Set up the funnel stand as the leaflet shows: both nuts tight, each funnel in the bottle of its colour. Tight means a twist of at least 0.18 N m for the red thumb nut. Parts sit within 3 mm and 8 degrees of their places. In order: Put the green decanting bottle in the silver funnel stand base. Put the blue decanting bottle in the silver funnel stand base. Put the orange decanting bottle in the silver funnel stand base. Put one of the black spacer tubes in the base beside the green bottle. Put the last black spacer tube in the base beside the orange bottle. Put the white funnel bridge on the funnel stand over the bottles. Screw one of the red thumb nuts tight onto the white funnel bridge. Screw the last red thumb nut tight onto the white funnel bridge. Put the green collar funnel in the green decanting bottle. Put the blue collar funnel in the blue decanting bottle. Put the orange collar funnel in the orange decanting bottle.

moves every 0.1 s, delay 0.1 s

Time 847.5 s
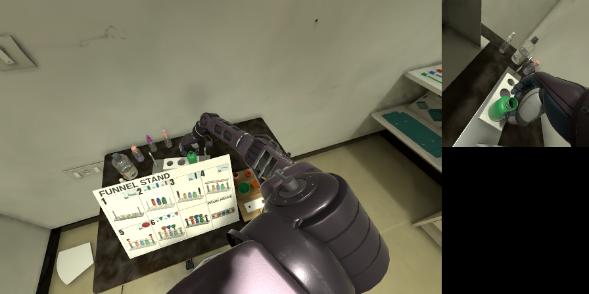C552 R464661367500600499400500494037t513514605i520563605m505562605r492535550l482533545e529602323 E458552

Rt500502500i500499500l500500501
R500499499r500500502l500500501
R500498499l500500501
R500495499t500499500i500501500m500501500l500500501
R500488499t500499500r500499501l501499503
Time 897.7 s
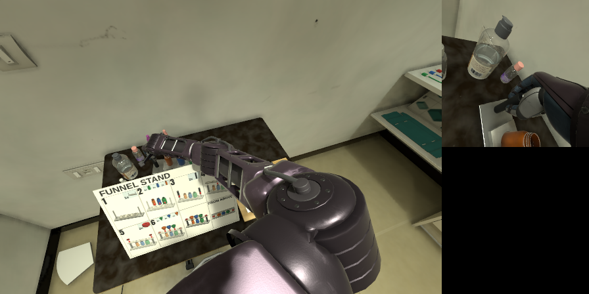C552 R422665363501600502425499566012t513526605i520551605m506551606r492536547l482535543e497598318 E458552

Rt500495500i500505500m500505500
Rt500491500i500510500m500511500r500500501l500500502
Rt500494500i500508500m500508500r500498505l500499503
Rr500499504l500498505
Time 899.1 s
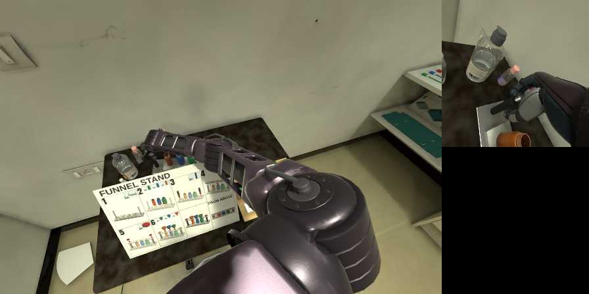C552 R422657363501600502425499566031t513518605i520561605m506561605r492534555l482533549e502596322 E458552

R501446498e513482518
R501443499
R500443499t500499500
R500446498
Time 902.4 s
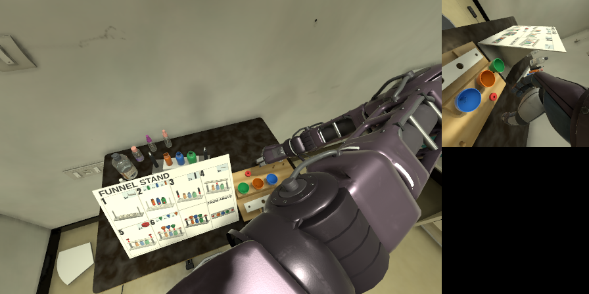C552 R550645341494594533404504472043t513512605i520567605m505567606r492534555l482533549e587542311 E458552

R537480456491494499500e507475483
R525484468493496500500e503482489
R514489480495497500500e502490493
Re500498499
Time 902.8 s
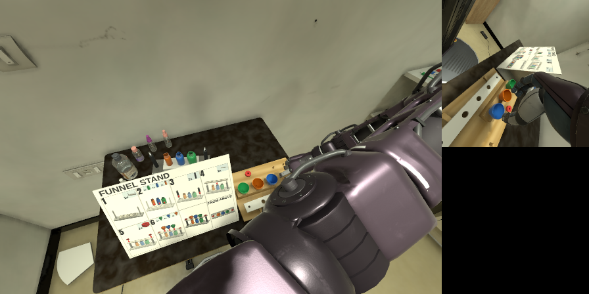C552 R563639326492597524406501465043t513512605i520567605m505567606r492534555l482533549e589533305 E458552

hold
R498500501
R499500500
hold
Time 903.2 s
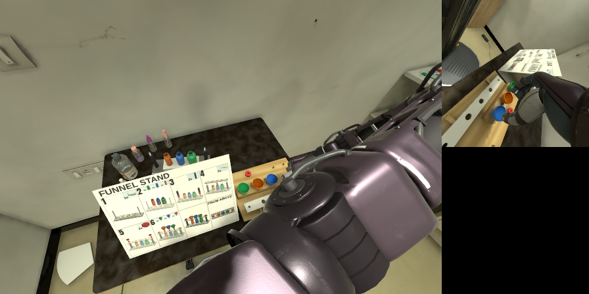C552 R563638326492597523406501465043t513512605i520567605m505567606r492534555l482533549e589533305 E458552

R499504500
R498515500
R499527500
R500536500
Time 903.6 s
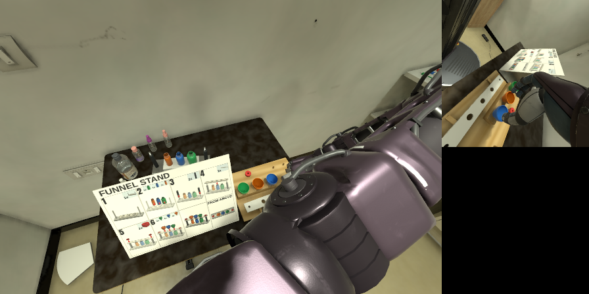C552 R563642326492597523406501465043t513512605i520567605m505567606r492534555l482533549e589535306 E458552

R501542501
R500544500
R500542499
R499537499
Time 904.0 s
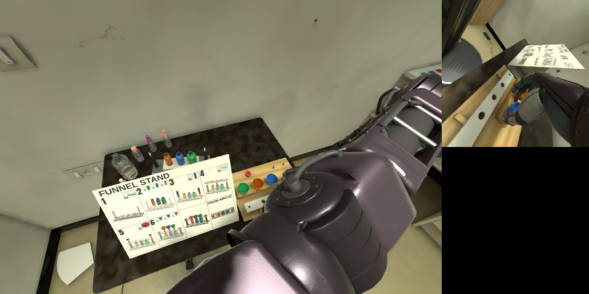C552 R563661326492597522406500465043t513512605i520567605m505567606r492534555l482533549e584553314 E458552

R498532499
R498527498
R499520498
R499510499
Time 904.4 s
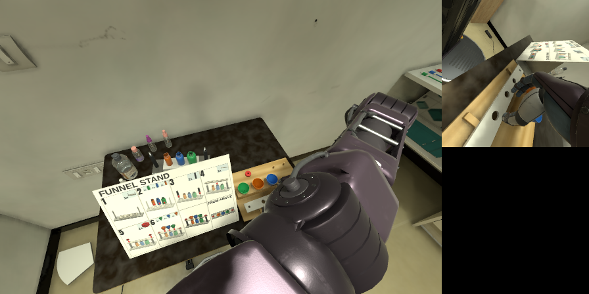C552 R563672326492597522406500465043t513512605i520567605m505567606r492534555l482533549e580562318 E458552

R499503499
hold
hold
hold
hold
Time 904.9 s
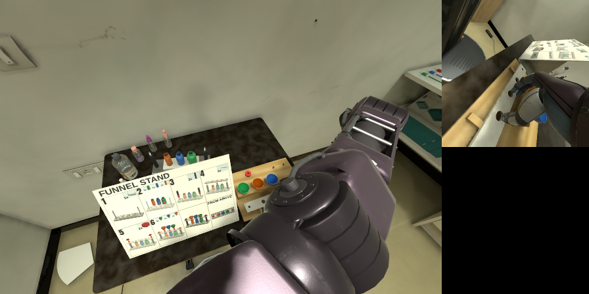C552 R563673326492597523406501465043t513512605i520567605m505567606r492534555l482533549e578565319 E458552

hold
R498499501
hold
R499500501
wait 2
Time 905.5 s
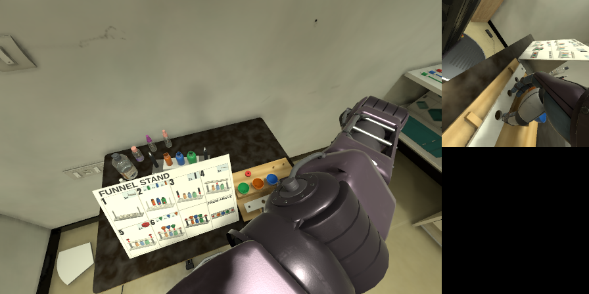C552 R563674326492597523406501465043t513512605i520567605m505567606r492534555l482533549e578565319 E458552

hold
Rt500498500i499503500m500498499
Rt500492501i497509501m499486492
Rt500485500i496516500m499476479
Rt500482499i495517499m500475466
Rt500486498i495513498m502484470
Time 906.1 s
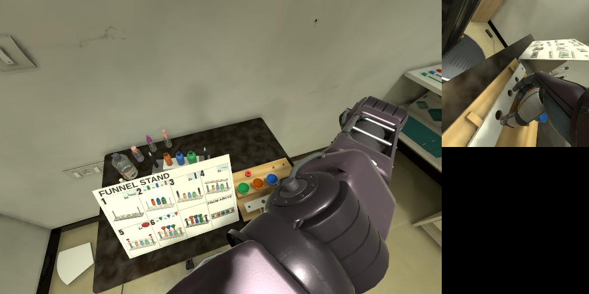C552 R563674326492597523406501465050t512501605i517580606m503547590r492534555l482533549e578565319 E458552

Rm501494483
Rm500498494
Rm500500495
Rt500503501i499496501
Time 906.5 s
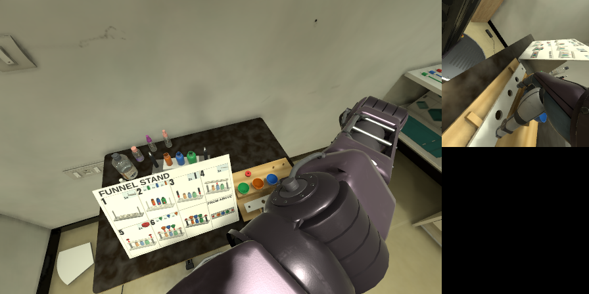C552 R563674326492597523406501465059t512490603i513588604m505536566r492534555l482533549e578565319 E458552

R497503499t500511501i500488501
R496508498t500511501i500488501
R496508498t500512500i500491499
Rt500510499i500491499
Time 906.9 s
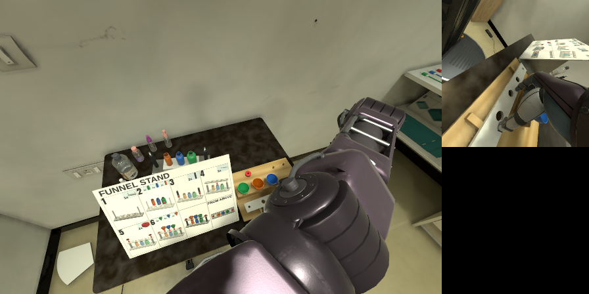C552 R562676326492597523406501465043t513501605i513575606m505537562r492534555l482533549e577567320 E458552

Rt500509500i500496500
Rt500505500i500495500
hold
Rt501507499i501490499m500500498r500500499l500500499
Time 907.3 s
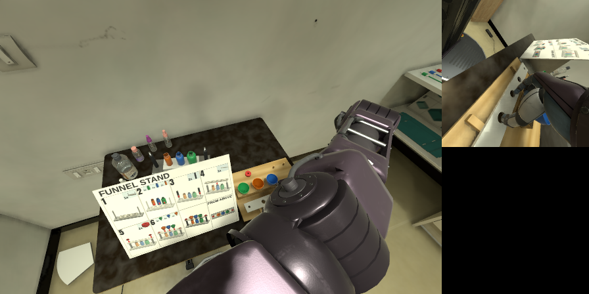C552 R562676326492597523406501465030t512510604i513569605m505537562r492534555l482533549e577567320 E458552

R499501500t500502500i500497500m500500499r500499500l500499501
Ri500502500m500500501
R499503500t500498500m500500501r500500501l500500501
R499504500
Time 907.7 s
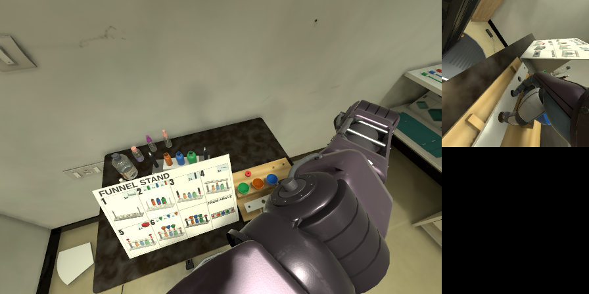C552 R562676326492597523406501465025t513513604i513564605m505537562r492533555l482532550e577568320 E458552

R499504500t500499500
R498503500
R498503500
R498504500
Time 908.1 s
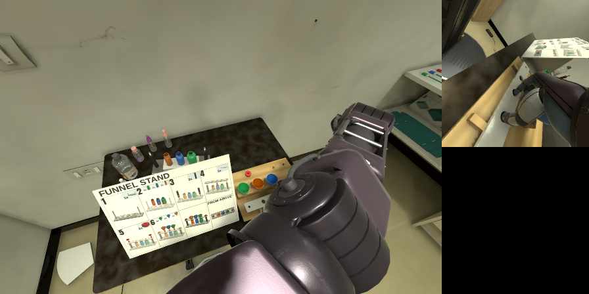C552 R562678326492597523406501465028t513512604i513567605m505537562r492534556l482533550e576569320 E458552

hold
R499501499
hold
hold
hold
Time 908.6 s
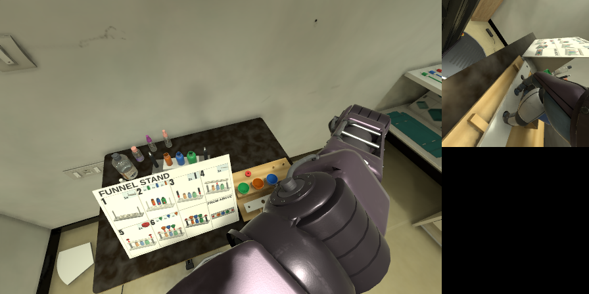C552 R562679326492597523406501465028t513511604i513567605m505537562r492534556l482533550e575571320 E458552

Rt500505500i500495500
hold
R499499500t500505500i500495500
Rt500499500i500498500
Rt500504500i500496500r500500499l500500499
Rt501509499i501492499m500500497r500500497l500500498
Rl501500498
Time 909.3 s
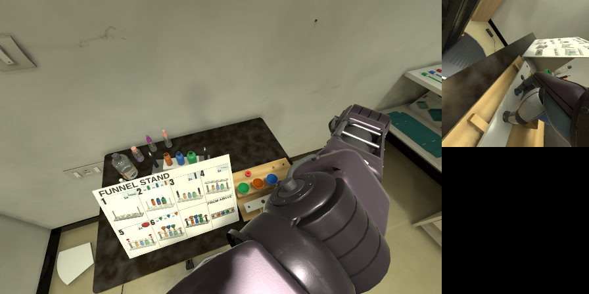C552 R562679326492597523406501465022t513515605i513562605m505537562r492534555l482533550e575571320 E458552

R500495499t501510498i501490498m500500497r500500497l501500498
R500486499t500510498m500500497l501500498
R501474499501501500500r500500498l500500498
R503465499m500500497r500500498l500500498
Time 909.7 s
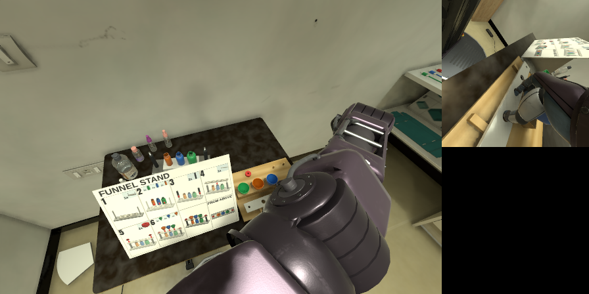C552 R562676326492597523406501465021t513516604i513562605m505537558r492534552l483533547e578565319 E458552

R503457501500501499500
R500451505m500500498r499500498l500500498
R496449512499501499500m500500498r499500498
R490451522
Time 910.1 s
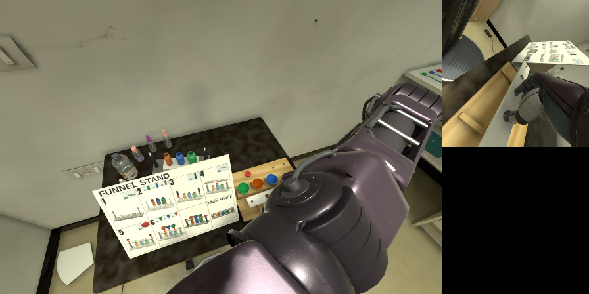C552 R563658327494597523406502466021t512516604i513562605m505537555r492534549l482533545e586548312 E458552

R483459534499500499500
R476472543499499498500m500501499r500501499l500501499
R468485547
R462494547500500499500
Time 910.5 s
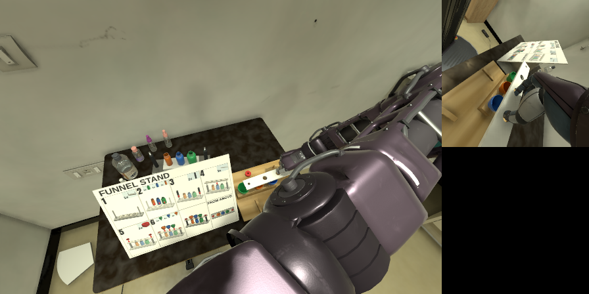C552 R558645339496597523406504466021t512516604i513562605m505537554r491534548l482533544e586541311 E458552

R457497542500500499500
R452496535500501499500
R448496528
R445497524500502500500
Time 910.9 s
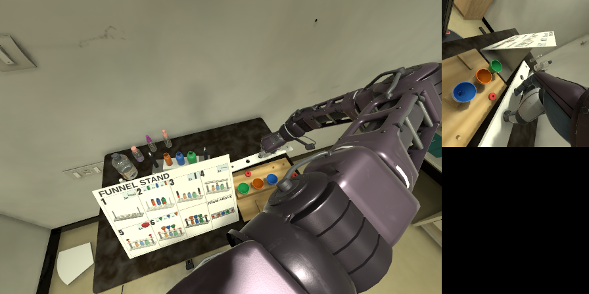C552 R542643355497598522406505466021t512516604i513562605m505538553r492534548l482534543e582548317 E458552

R444497520500503500500r500501499l500501499
R443496516501504500500
R441495512501505501500
R440496509501505501500
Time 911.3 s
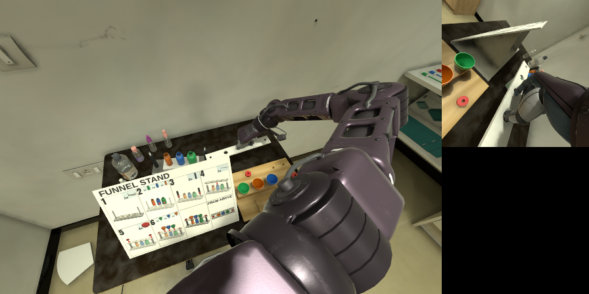C552 R517642364498598522405505469021t512516604i513562605m505538553r492535547l481535543e574562323 E458552

R439496507501505501500
R440496505501506502500
R441497503501506502500
R442499502501506502500e466517514
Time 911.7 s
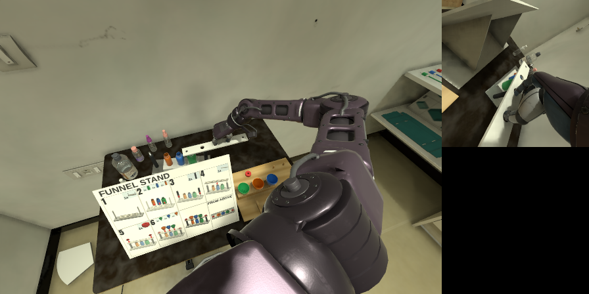C552 R493640367498597523403504477021t512516604i513562605m505538553r492535547l481535543e563572329 E458552

R442502502501506502500
R442504502501506501500
R444506501501505501500
R450509498501503501500
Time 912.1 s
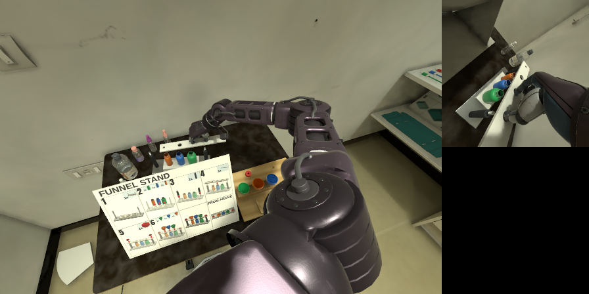C552 R470642369499597523401502485021t512516604i513562605m505538553r492535547l481535543e547578334 E458552

R463514495501502501500
R481519494t502509499r500501500
R494517495501501500500
hold
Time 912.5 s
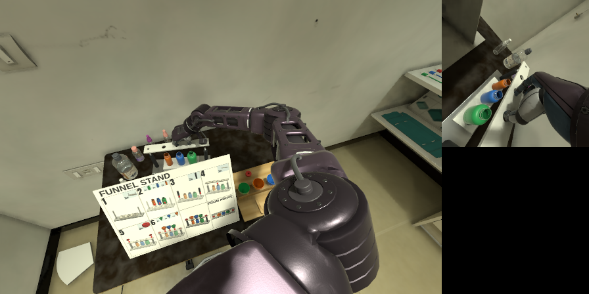C552 R458647368499597524401502487021t513516604i513562605m505538553r492535547l481535543e538583334 E458552

R500502498
hold
hold
hold
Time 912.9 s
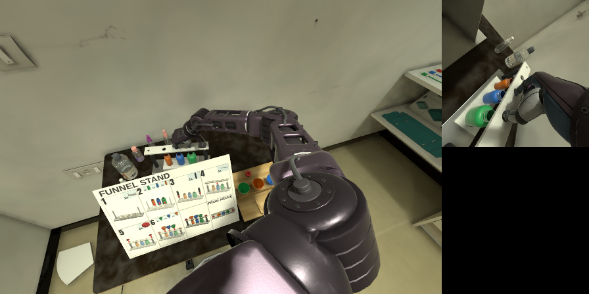C552 R458649367499597525401502487021t514516605i513562605m505538553r492536547l481535543e537584333 E458552

hold
R501499498
hold
Rt500510498
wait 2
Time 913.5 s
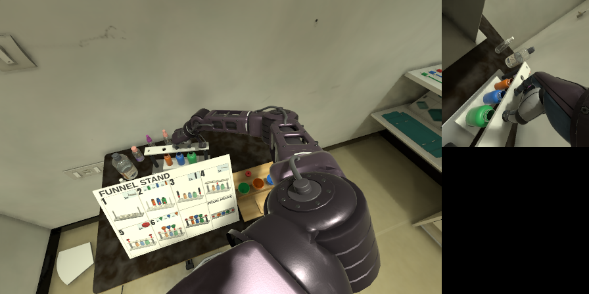C552 R458649367499597525401502487021t514516605i513562605m505538553r492536547l481535543e538584333 E458552

R500500499500500501500
R499502499499500501500
R499503499499500502500
R498504499
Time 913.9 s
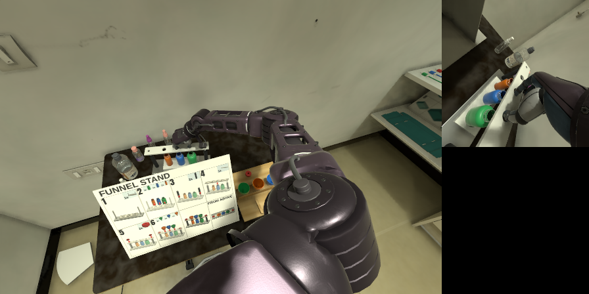C552 R458650367498597524401501487021t513516604i513562605m505538553r492536547l481535543e538584333 E458552

R499504500500499501500
hold
R500502499
R500503498
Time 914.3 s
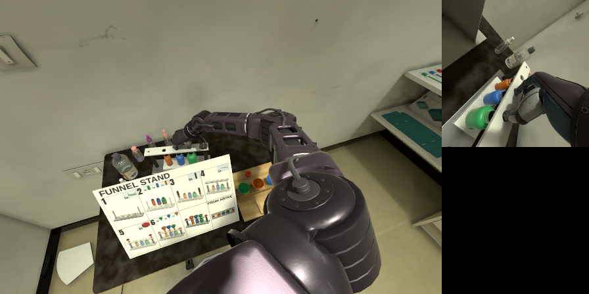C552 R457651367496597523401499486021t513516604i513562605m505538553r492536547l481535543e537585333 E458552

R501504498
R500504498
R500504499
R500505498
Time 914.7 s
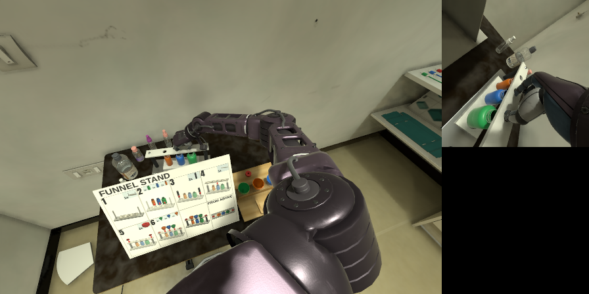C552 R458653367496597523401499487021t513516604i513562605m505538553r492536547l481535543e537586332 E458552

R500499499
R500497499
hold
hold
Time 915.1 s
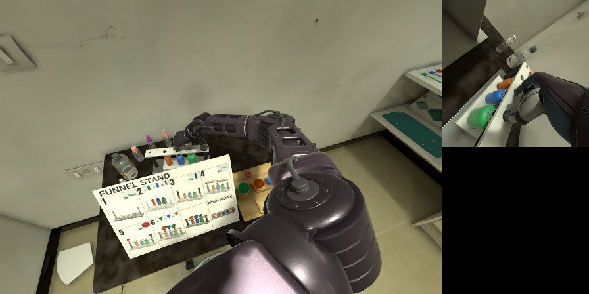C552 R458653367496597523401499487021t513516604i513562605m505538553r492536547l481535543e537586332 E458552

hold
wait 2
R500500498
R499502498t499509499
R499503498
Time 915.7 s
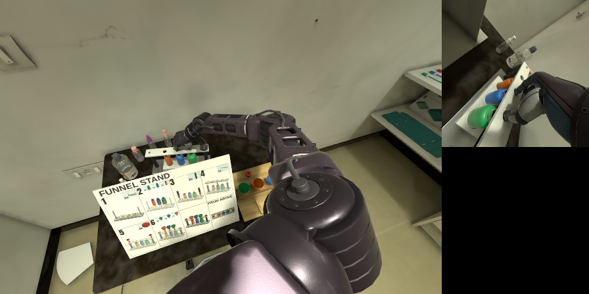C552 R458653367496597523401499487021t513516604i513562605m505538553r492536547l481535543e537586332 E458552

R499504499
R499504499
R500504499
R500504499
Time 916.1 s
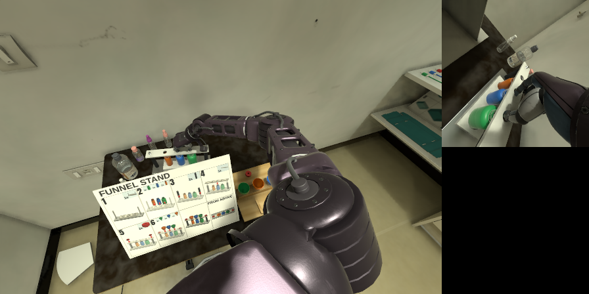C552 R458655367496597523401499487021t512516605i513562605m505538553r492536547l481535543e536587332 E458552

R500504499
R500499499
hold
hold
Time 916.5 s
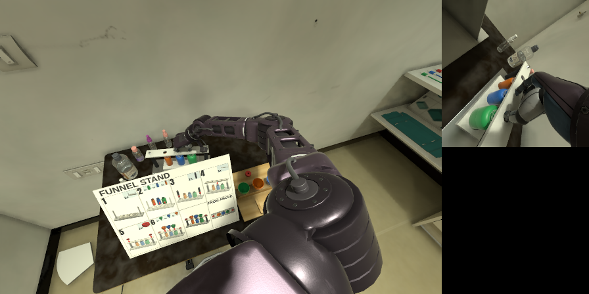C552 R458656367496597523401499487021t512516605i513562605m505538553r492536547l481535543e536588332 E458552

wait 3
Rt501507499i501493499
Rt500503500i500498500
Rt500499500i500501500
Rt500497500i500503500
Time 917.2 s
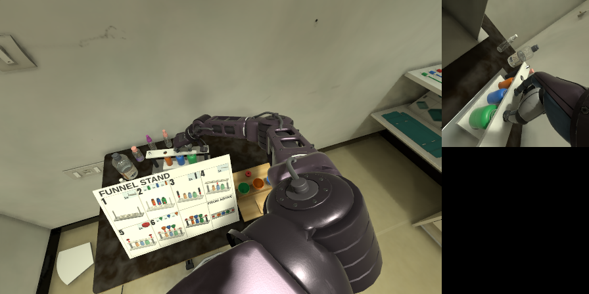C552 R458656367496597523401499487022t513515605i513562605m505538553r492536547l481535543e536588332 E458552

Rt500496500i500504500
hold
Rm500499503r500499503l500499503
Rm500499506
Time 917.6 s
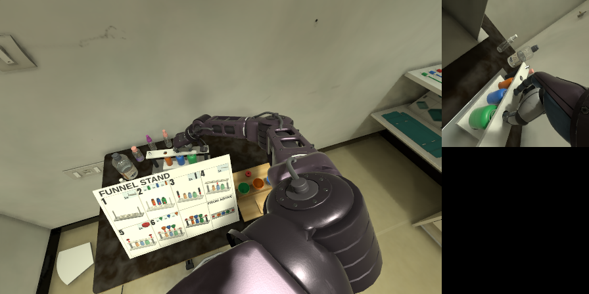C552 R458656367496597523401499487028t513512605i513566605m505538553r492536547l481535543e536588332 E458552

Rm500499506r500498504l501498505
R500500499m500500505r500499504l500500503
R499501498500501499500m500500503r500500503l500500502
R499501498m500500502r500501503l500500501
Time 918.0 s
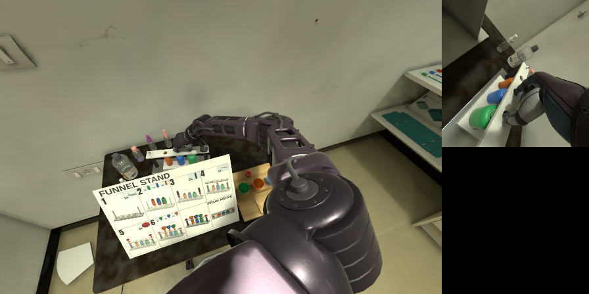C552 R458656367496597523401499487028t513511605i513567605m505536560r492534552l482533547e536588332 E458552

R499501498501501499500r500500502
Rm500500501l500500501
hold
R500499499r500500501
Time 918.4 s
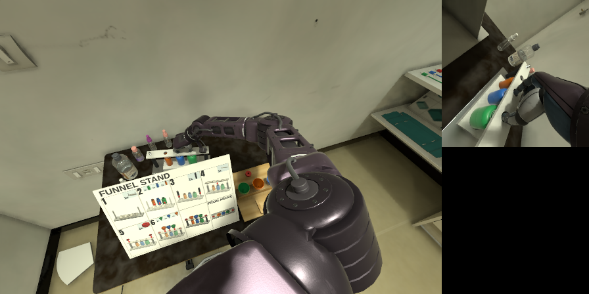C552 R457656367498597524401501488028t513511605i513567605m505536562r492534554l482533548e535588332 E458552

Rl501499501
hold
R500495499
R500488499
R499480499
R499474499
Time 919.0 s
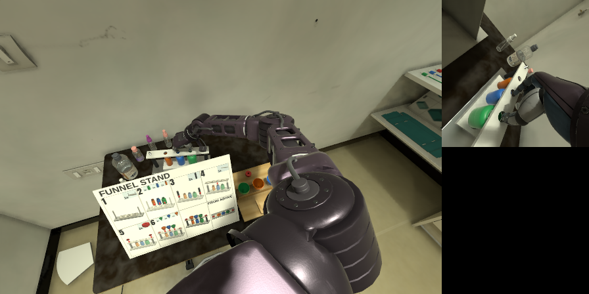C552 R458654367498597524401501488028t513511605i513567605m505536562r492534555l482533550e536587332 E458552

R499472499
R500475498
R500482498
R500491498
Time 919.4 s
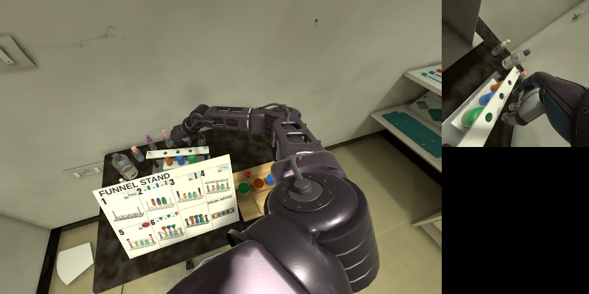C552 R457644367498597524401501488028t513511605i513567605m505536562r492534555l482533550e539582334 E458552

hold
hold
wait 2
R498499496499499502500
R496499494498498504500
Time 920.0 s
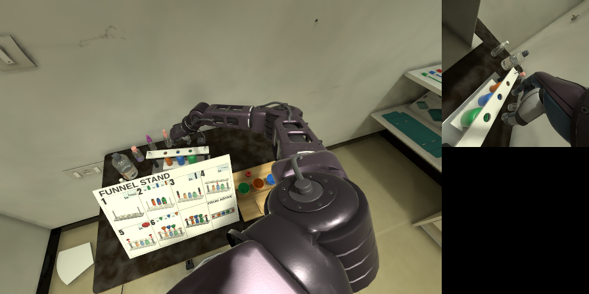C552 R457642367497597524401500488028t513511605i513567605m505536562r492534555l482533550e539581334 E458552

R495499492498497507500
R493498490498496509500
R492496490497496512500
R491494490497496514500
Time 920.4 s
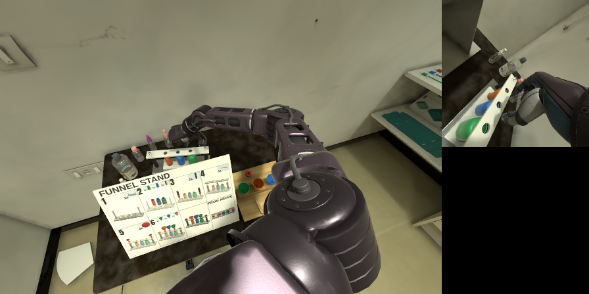C552 R454642363484597520402487483028t513511605i513567605m505536562r492534555l482533550e541584333 E458552

R492492493498498516500
R492490495500500518500
R495489500501503520500e512511491
R498488506502506520500e512511490
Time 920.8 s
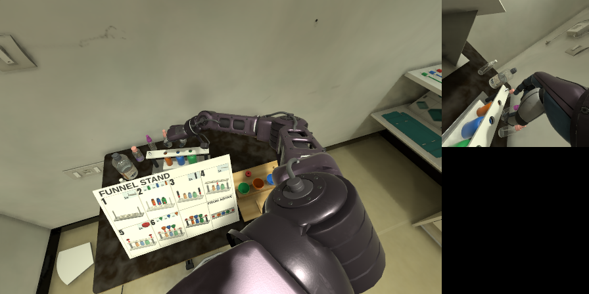C552 R451638362465592518407468482028t513511605i513567605m505536562r492534555l482533550e544587331 E458552

R504489513504511519500e515511488
R510491519505515517500e515513486
R519495525506518513500e516512486
R527500529506521509500e517512485
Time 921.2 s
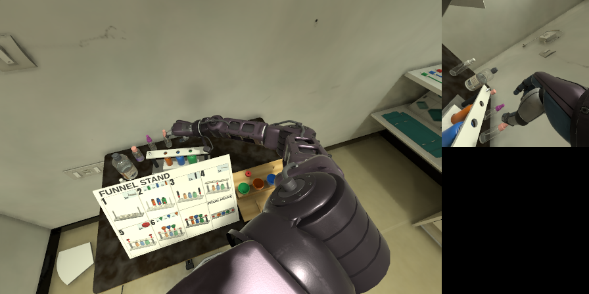C552 R454634370447578532417445496028t513511605i513567605m505536562r492534555l482533550e551592325 E458552

R536507531505524504500e518511484
R545514531503525499500e519510483
R552521527501525493500e519508482
R558528521498524488500e519507482
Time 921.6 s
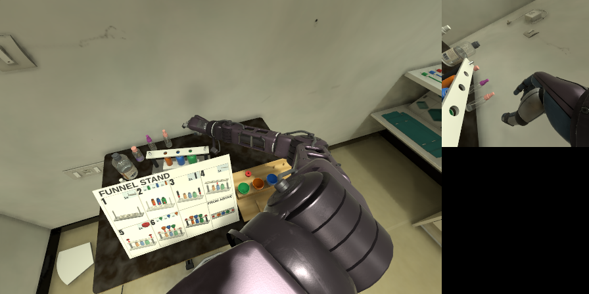C552 R471639383461576551419445521028t513511605i513567605m505536562r492534555l482533550e558595319 E458552

R562533513495521485500e520505482
R564536504491517482500e520504483
R563536494488512481500e520502483
R559535484485507481500e519500483
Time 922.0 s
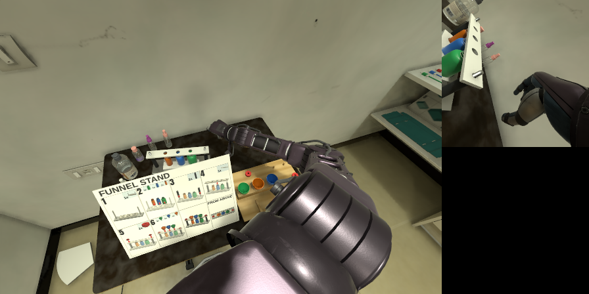C552 R498653386492587548417467546028t513511605i513567605m505536562r492534555l482533550e566597312 E458552

R553531477484503483500e518498484
R548527471483499485500e518497485
R541521468483495489500e517496486
R534516466483492492500e515495487
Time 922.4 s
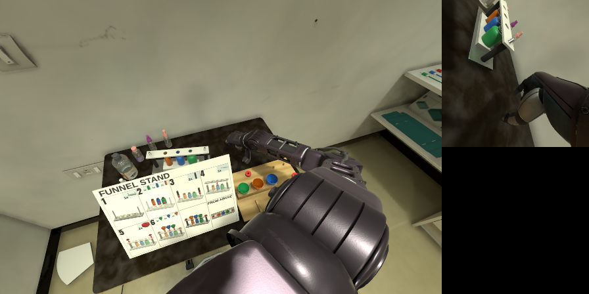C552 R516664377509595530414492550028t513511605i513567605m505536562r492534555l482533550e572596307 E458552

R527510467485490495500e514494489
R521505468486488498500e513494490
R516500471488488501500e512494491
R512497475490489503500e510494492
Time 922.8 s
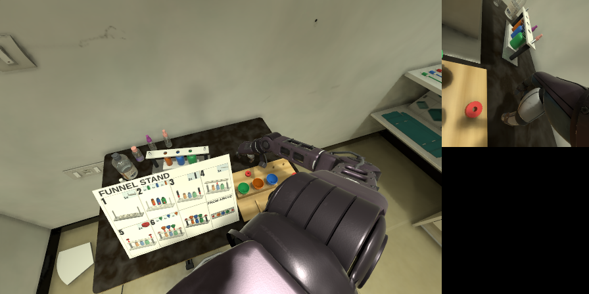C552 R528667362510599510407506535028t513511605i513567605m505536562r492534555l482533550e579593301 E458552

R508495479493490504500
R506494482495491504500
R504494485496492504500
R502495489497494504500
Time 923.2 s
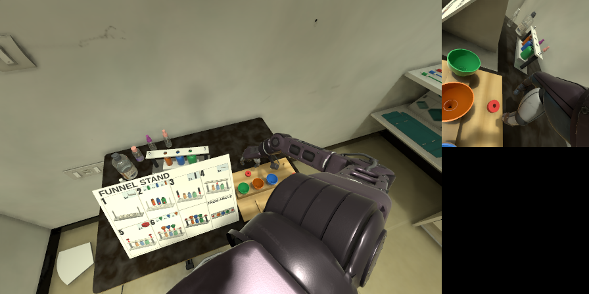C552 R530665355505600504403504524028t513511605i513567605m505536562r492534555l482533550e581592299 E458552

R501496493498496503500
hold
hold
hold
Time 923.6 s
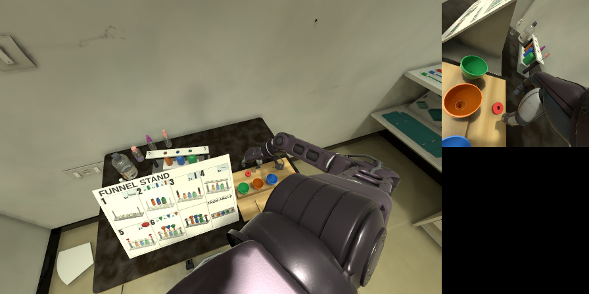C552 R531664352501600502402501519028t513511605i513567605m505536562r492534555l482533550e583591297 E458552

hold
hold
R498500500
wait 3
Ri500501500
Rt500497501i501505501m500500506
Rt500490501i503513501m499504521
